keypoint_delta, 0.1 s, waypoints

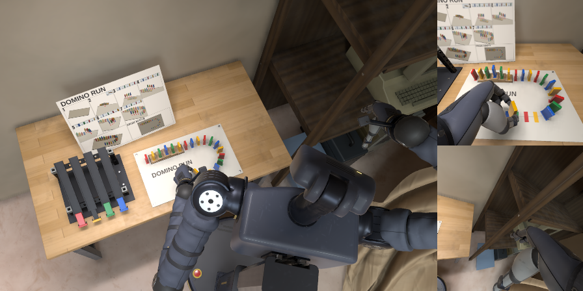R 514 884 446, 0 100 0, 19 0 98, 96, tips 15 -12 123, 21 106 124, 4 106 125, -13 107 122, -28 104 102. L 30 1393 457, 48 84 26, 66 -16 -73, 10, tips 15 -29 124, 15 -63 125, 6 -44 63, -10 -42 56, -21 -42 51. Base. Camera 1470, 8 92 39, 100 -9 0

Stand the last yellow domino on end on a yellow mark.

R500500500t500500500 L539531522517484510537477501t501489497i502511496m500500500r500500500l500500500 B500500500
